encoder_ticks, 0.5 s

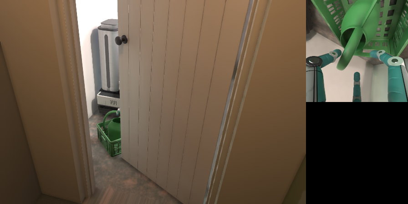R joints 69 61 81 -34 -97 11, 117 -566 294, -57 -9 -82, 13 -99 2, 78, tips 0 -51 146, 39 23 147, -39 22 147. Torso joints 16. Camera 750 -2188 1435, -19 84 -50, 97 25 5
2835,61,81,1656,947,2178,78,0,-51,146,39,23,147,-39,22,147,16

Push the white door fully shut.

2757,73,92,1507,876,2196,76,0,-48,146,38,22,147,-37,22,147,17
